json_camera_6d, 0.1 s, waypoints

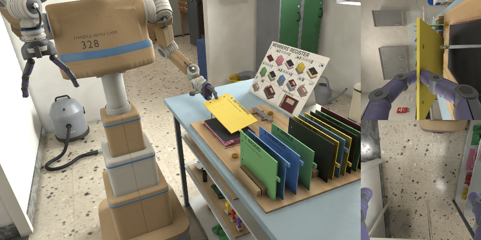R -395 -98 904, 10 88 46, 94 -24 25, 126, tips 0 -74 146, 0 74 147. L 165 -98 1372, 29 41 -86, 10 89 45, 0, tips 0 6 145, 0 -8 147. Base. Camera 679, -10 -88 -46
{"right": {"position": [-0.395, -0.098, 0.904], "rotation": [-0.334, -0.405, 0.851, 0.937, -0.238, 0.255], "gripper": 0.126, "thumb": [0.000, -0.074, 0.146], "index": [0.000, 0.074, 0.147]}, "left": {"position": [0.165, -0.098, 1.372], "rotation": [-0.952, 0.218, -0.215, 0.100, 0.885, 0.454], "gripper": 0.000, "thumb": [0.000, 0.006, 0.145], "index": [0.000, -0.008, 0.147]}, "base": [0.000, 0.000, 0.000]}

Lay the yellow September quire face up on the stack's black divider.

{"right": {"position": [-0.395, -0.099, 0.903], "rotation": [-0.334, -0.404, 0.852, 0.937, -0.238, 0.254], "gripper": 0.126, "thumb": [0.000, -0.074, 0.146], "index": [0.000, 0.074, 0.147]}, "left": {"position": [0.165, -0.099, 1.372], "rotation": [-0.952, 0.219, -0.215, 0.102, 0.886, 0.452], "gripper": 0.000, "thumb": [0.000, -0.021, 0.128], "index": [0.000, 0.036, 0.112]}, "base": [-0.001, 0.000, 0.000]}
